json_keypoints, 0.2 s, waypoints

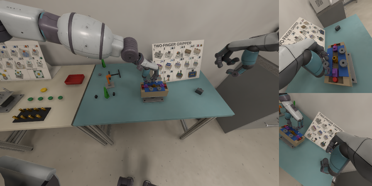R 614 -298 300, 0 0 -100, 90 43 0, 13, tips 24 34 133, 26 82 135, 9 54 93. L 671 32 132, 0 -1 -100, -63 78 -1, 27, tips 22 -34 153, 34 -82 154, 9 -82 154. Base. Head 11 51. Camera 202 13 562, 62 12 -77, 18 -98 0
{"right": {"points": [613.3, -297.8, 419.8, 598.7, -305.3, 299.8, 628.9, -290.9, 299.9], "thumb": [24.2, 34.2, 132.8], "index": [25.7, 81.7, 135.1], "middle": [8.9, 54.4, 92.7]}, "left": {"points": [671.0, 33.3, 251.7, 656.7, 50.4, 131.5, 686.1, 13.8, 131.9], "thumb": [21.9, -34.5, 153.3], "index": [33.9, -81.7, 154.0], "middle": [9.3, -82.0, 154.3]}, "base": [0.0, 0.0, 0.000], "head": [0.185, 0.885]}

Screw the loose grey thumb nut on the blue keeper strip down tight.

{"right": {"points": [613.6, -297.1, 419.8, 598.8, -304.8, 299.7, 629.5, -290.2, 299.8], "thumb": [24.3, 34.2, 132.8], "index": [25.2, 82.4, 135.5], "middle": [8.9, 54.4, 92.8]}, "left": {"points": [669.7, 32.6, 251.7, 652.0, 45.5, 131.4, 690.4, 18.4, 132.1], "thumb": [21.8, -34.6, 153.3], "index": [33.8, -81.7, 155.0]}}
